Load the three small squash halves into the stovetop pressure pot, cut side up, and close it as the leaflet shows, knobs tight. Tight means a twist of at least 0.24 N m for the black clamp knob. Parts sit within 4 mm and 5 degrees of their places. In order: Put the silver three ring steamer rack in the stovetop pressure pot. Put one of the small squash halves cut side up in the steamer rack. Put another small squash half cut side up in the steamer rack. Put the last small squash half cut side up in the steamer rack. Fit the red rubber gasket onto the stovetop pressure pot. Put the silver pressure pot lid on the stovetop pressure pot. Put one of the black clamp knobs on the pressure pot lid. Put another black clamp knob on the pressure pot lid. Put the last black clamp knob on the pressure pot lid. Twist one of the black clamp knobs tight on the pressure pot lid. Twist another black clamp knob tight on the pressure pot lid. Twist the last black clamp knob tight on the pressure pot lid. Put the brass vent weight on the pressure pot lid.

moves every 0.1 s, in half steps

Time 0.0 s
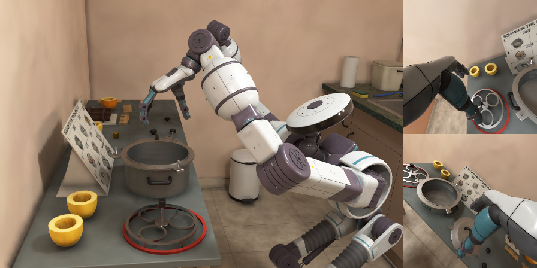C521 R496601691500600500410500456119t521487652i530630654m506630655e554631769 L475597555500600500590500543119t521514652i530370654m506370654e561616504

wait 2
Li501500500m501500500
Li503500500m502500500
Lm503500500
Li503499500
hold
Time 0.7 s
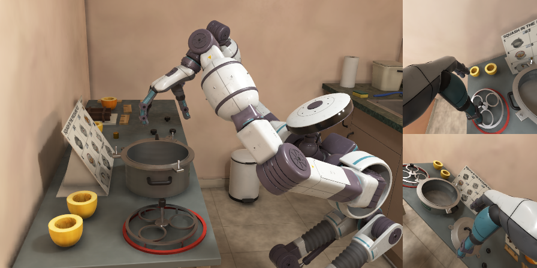C521 R496601691500600500410500456119t521487652i530630654m506630655e554631769 L475597555500600500590500543119t521514652i533370654m509370654e561616504

hold
hold
R496500500 L502504499i500503501
R479502501500498500500 L507518492500502500500t500497501i500506501m500504500e514506478
R457504503500496500500 L513538485500504500500t500493501i500509501m500507500e530506457
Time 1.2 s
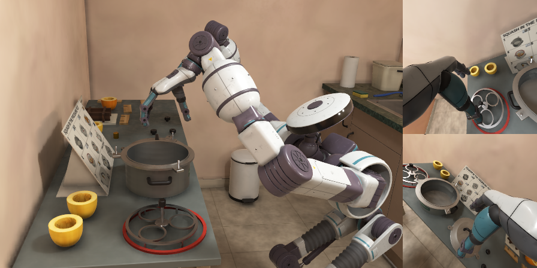C521 R493601691500600500410500456119t521487652i530630654m506630655e553631769 L476600554500600500590500543119t521512652i534375655m509372654e562617502

R432510502500494500500 L523562478500506500500t500490501i500510500m500510500e548508435
R413514500500492500500 L532580474502508499500t500489501i500510500m500511500e547532426
R402516500500492500500 L536590469502510499500t500490500i500510500m500511500e539556428
R398516500501492502500 L534594468502510499500t500489500i500511500m500511500e546552429
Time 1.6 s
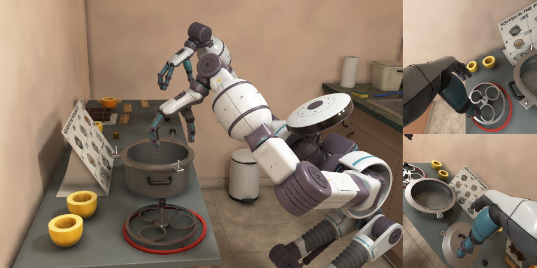C521 R474604691501600500413501451119t521486652i530630654m506630655e551627767 L483617548500600499593501537092t522499653i534388655m509385654e571623488

R399516502501492502500 L535594466502510499500t500489500i500511500m500511500e556540431
R402514505499490503500 L540588468502510499500t500489500i500511500m500511500e554544436
R404512504499490503500 L540590468502510499500t500489500i500511500m500511500e549560441
R398514505499492503500 L535584467502508499500t500490500i500511500m500511500e543560451
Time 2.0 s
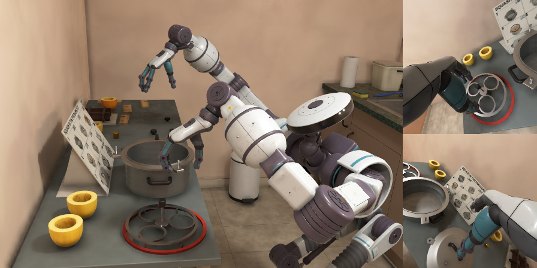C521 R453606691501600500417501445119t521486652i530630654m506630655e547620762 L491635542499600500595501530065t522486653i534402655m509399654e583633474

R397514503501492502500 L526568472501506497500t500491500i500505500m500511500e535546463
R398516505501492502500 L518546482501506497500t500491500i500505500m500505500
R400514504499492503500 L510520493t500498500i500503500m500505500
R400518504499492503500 Lt500497500
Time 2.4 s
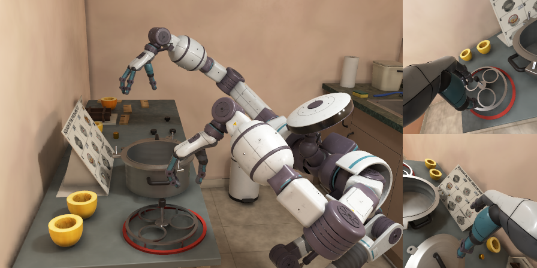C521 R432609691501600500420501439119t521486652i530630654m506630655e540611753 L495644538500600500596500527050t522478653i534408655m509407654e589641469

R399518502499492503500 Li500502500m500502500
R404516499501492502500 Lt501488498i499506499m500505499
R424512499501494502500 Lt500498500i500501500m501500500
R448508498499496503500 Li500499500m500499500
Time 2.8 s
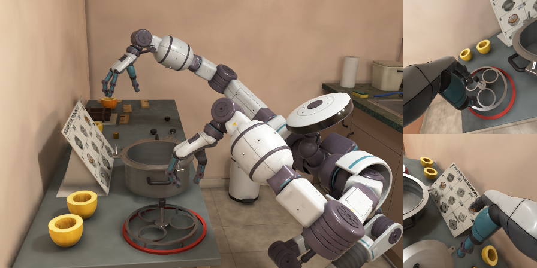C521 R414612691502600500424501435119t521486652i530630654m506630655e529605740 L494644538500600500596500527041t522472653i533411654m509411654e589641469

R476504501
hold
R500500500501500502500
hold
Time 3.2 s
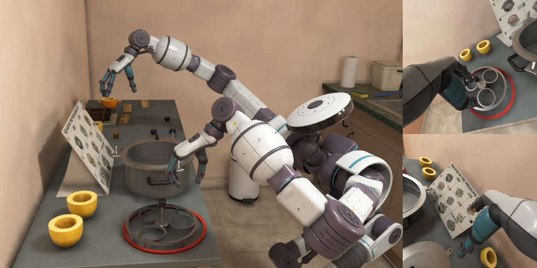C521 R412613691500600500424500435119t521486652i530630654m506630655e527605738 L494644539500600500596500527046t522475653i534409655m509409654e589641469

B501500500
B509497500
B524493500
B537488500
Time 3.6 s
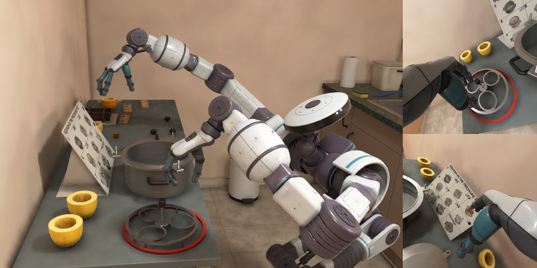C521 R407611690499600500424499435119t521486652i530630654m506630655e523605737 L490642538499600500596501527046t522475653i534409655m509409654e585641468

B543487500
B538488501
B524493500
hold
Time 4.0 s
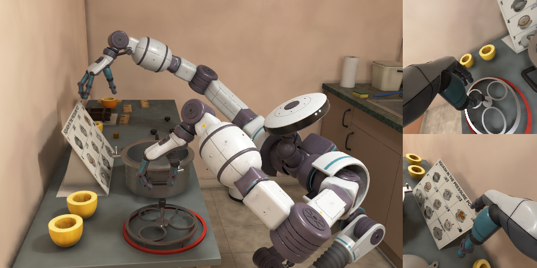C521 R390614687501600500424501435119t521486652i530630654m506630655e507605735 L472645535501600500596499527046t522475653i534409655m509409654e569641466

L514490502
hold
hold
hold
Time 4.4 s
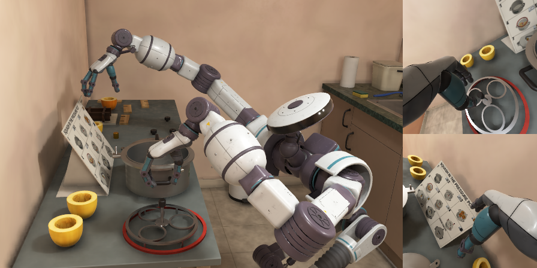C521 R393612688500600500424500435119t521486652i530630654m506630655e508605735 L475644536500600500596500527046t522475653i534409655m509409654e569641466

hold
hold
hold
hold
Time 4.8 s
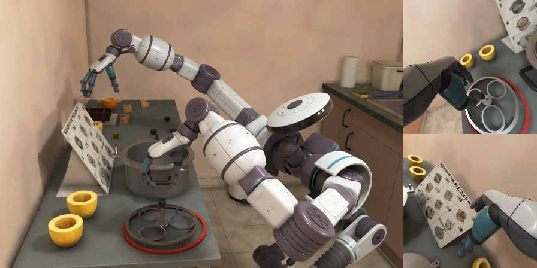C521 R393613688500600500424500435119t521486652i530630654m506630655e508605735 L475644536500600500596500527046t522475653i534409655m509409654e569641466

hold
L498522501
L500540500
L502550499
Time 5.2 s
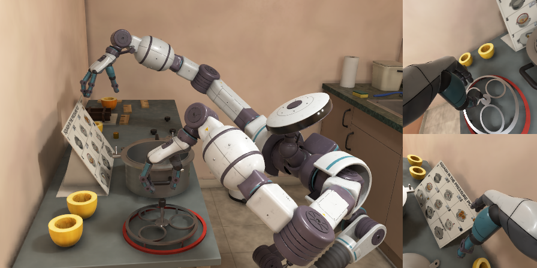C521 R392613688500600500424500435119t521486652i530630654m506630655e508605735 L474648536500600500596500527046t522475653i534409655m509409654e569643465

L500542500
L500526500
hold
hold
hold
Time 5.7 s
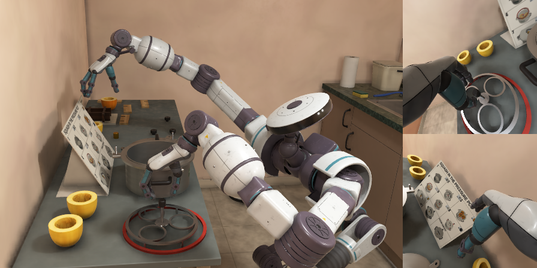C521 R392613688500600500424500435119t521486652i530630654m506630655e508605735 L475654536500600500596500527046t522475653i534409655m509409654e570647464

L500502500
hold
hold
hold
L501518502
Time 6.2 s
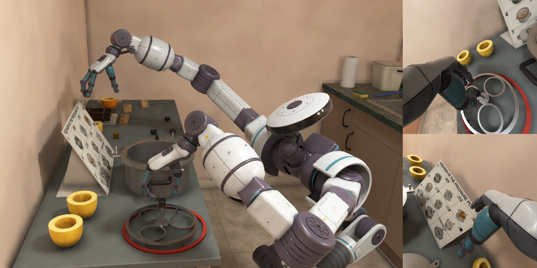C521 R392613688500600500424500435119t521486652i530630654m506630655e508605735 L475654536500600500596500527046t522475653i534409655m509409654e570647464

L499538503e505514496
L498548501
L498540501
L498524501
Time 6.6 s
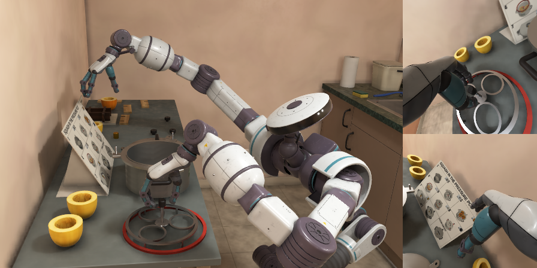C521 R392613688500600500424500435119t521486652i530630654m506630655e508605735 L474662536500600500596500527046t522475653i534409655m509409654e571651463

L501510502
hold
L500500500
hold
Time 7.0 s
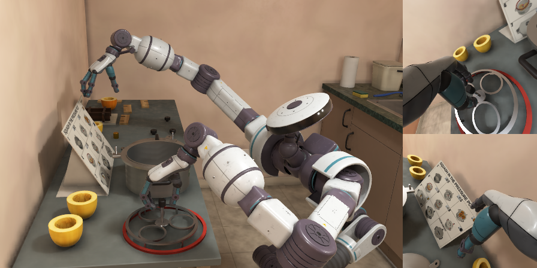C521 R392613688500600500424500435119t521486652i530630654m506630655e508605735 L474664536500600500596500527046t522475653i534409655m509409654e571651463

hold
hold
Lt500496500i500504500m500503500
Lt500494500i500505500m500505500
Li500505500
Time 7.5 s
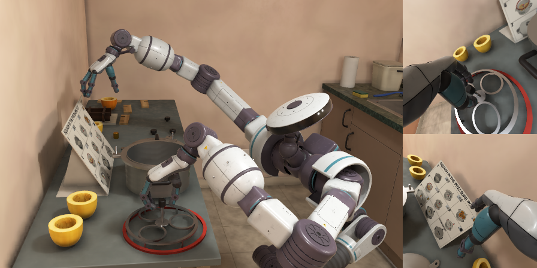C521 R392613688500600500424500435119t521486652i530630654m506630655e508605735 L474664536500600500596500527043t522473653i534411655m509410654e571651463

Lt500495500i500505500m500505500
Lt500496500i500505500m500505500
Lt500496500i500505500m500505500
Lt500496500i500505500m500505500
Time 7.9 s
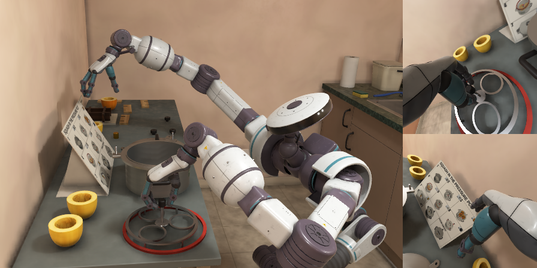C521 R392613688500600500424500435119t521486652i530630654m506630655e508605735 L474664536500600500596500527030t522467653i534417655m509416654e571651463

Lt500496500i500505500m500505500
Lt500495500i500505500m500505500
Lt499495500i500505500m500505500
Lt499500500i500505500m500505500
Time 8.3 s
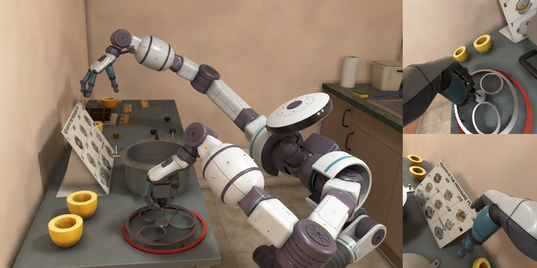C521 R392613688500600500424500435119t521486652i530630654m506630655e508605735 L474663536500600500596500527019t522463654i534423655m509423654e571651463

Li500501500m500505500
Lm500505500
Lt500493499i500503499m500500499
L500488500t501488497i499506498m500501498
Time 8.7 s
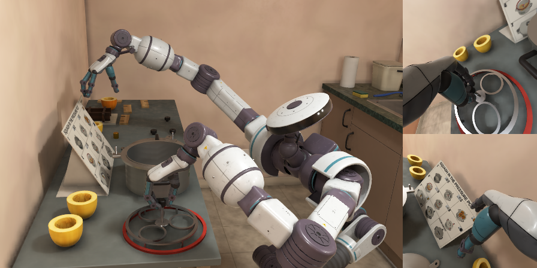C521 R392613688500600500424500435119t521486652i530630654m506630655e508605735 L474663536500600500596500527017t521463654i534424655m509428655e571651463

L500466500t501487497m500501498
L501436502i499507498m500503499
L501408502t501489497m500504499e489448514
L499390503t502488497i499508498e487434519
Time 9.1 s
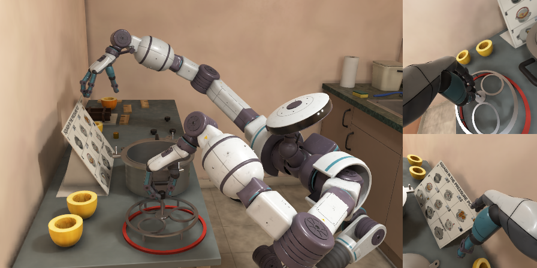C521 R392613688500600500424500435119t521486652i530630654m506630655e508605735 L474652536500600500596500527015t521461653i534425655m509427654e569645464

L501386502t502487497m500505498e484436523
L500386504e485436525
L499388503i498508497
L497396517
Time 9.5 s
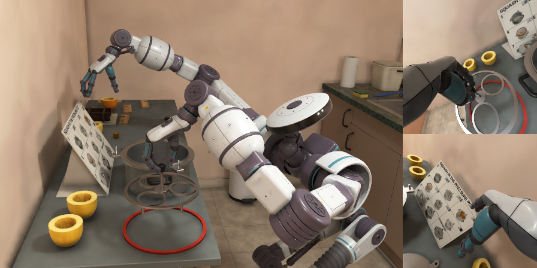C521 R392613688500600500424500435119t521486652i530630654m506630655e508605735 L474628537500600500596500527014t521460653i535425655m509427654e566632470

L497412539
L490436567
L485466589e457458554
L482490602e453466558
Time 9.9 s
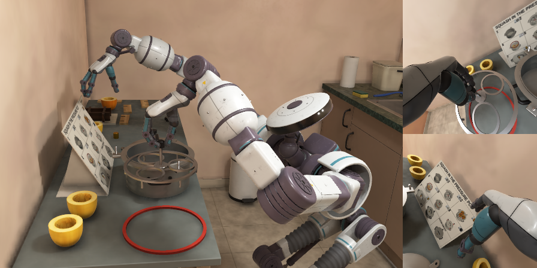C521 R392613688500600500424500435119t521486652i530630654m506630655e508605735 L472615549501600500596499527014t521460654i534425655m509427654e558621480

L486498604e453474558
L488500605e453478560
L489500607e457476563
L488500608
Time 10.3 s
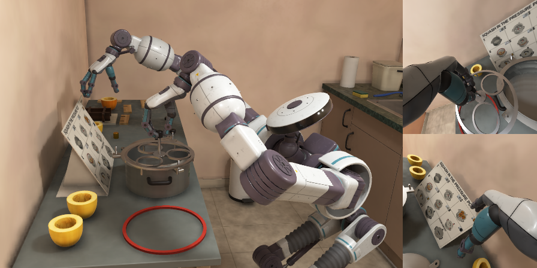C521 R392613688500600500424500435119t521486652i530630654m506630655e508605735 L469615571500600500596500527014t521460654i534425655m509427654e547616493

L487500606e459476571
L487498606t503487496e477452569
L490498605e483448570
L492496604e476462576
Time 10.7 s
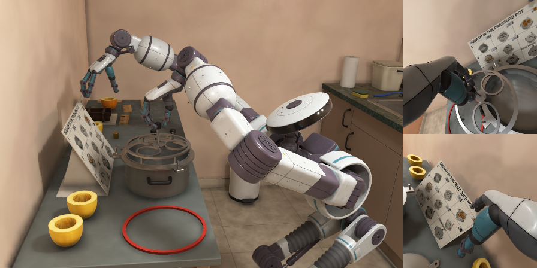C521 R392613688500600500424500435119t521486652i530630654m506630655e508605735 L465615591501600500596499527014t521460653i534425655m509427654e541607508

L488496605501500502500e470478581
L485504598e471484578
L490522585
L495536560
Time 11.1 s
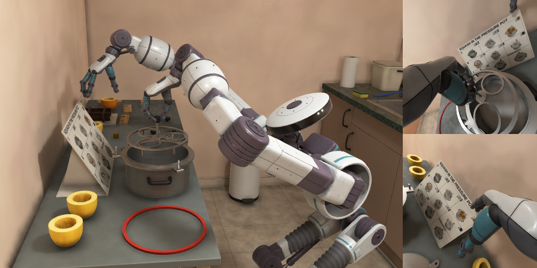C521 R392613688500600500424500435119t521486652i530630654m506630655e508605735 L462617614501600499596500528014t522460653i534425655m509427654e534604524

L497544530
R501498497 L498536510
hold
hold
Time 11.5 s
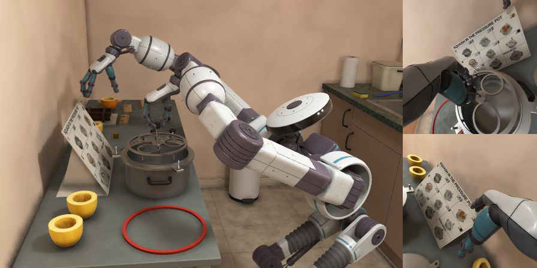C521 R392613687500600500424500435119t521486652i530630654m506630655e508605735 L462625619500600500596500528014t522460653i534425655m509427654e531608526

L502496499
hold
hold
hold
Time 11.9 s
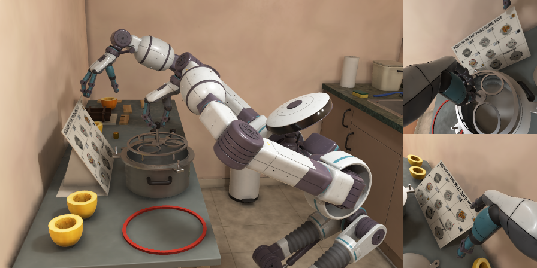C521 R392613688500600500424500435119t521486652i530630654m506630655e508605735 L462624619500600500596500527014t522460653i534425655m509427654e531608526

L503516501499498503500
L508536503497498504500
L508552503e495518489
L503558501e494522487
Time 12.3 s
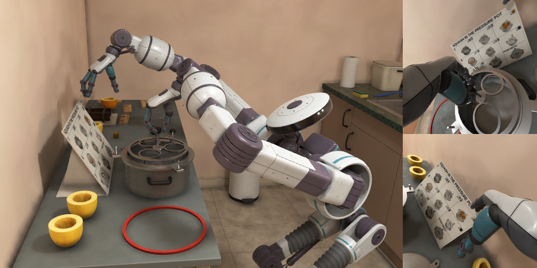C521 R392613688500600500424500435119t521486652i530630654m506630655e508605735 L463631619498600499596502528014t522460653i534425655m509427654e531610524

L500570500e490532485
L501578502e487540486
L502582504e489540486
L499580503
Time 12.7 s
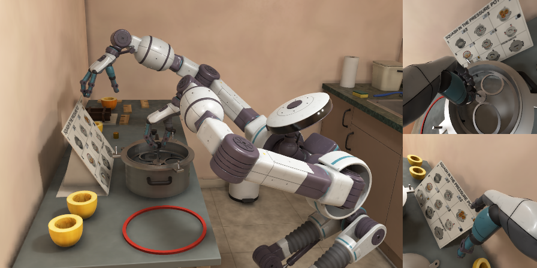C521 R392613688500600500424500435119t521486652i530630654m506630655e508605735 L463647619498600499596502528014t522460653i534425655m509427654e528618521

L501568502
L502552499
L502528499
hold
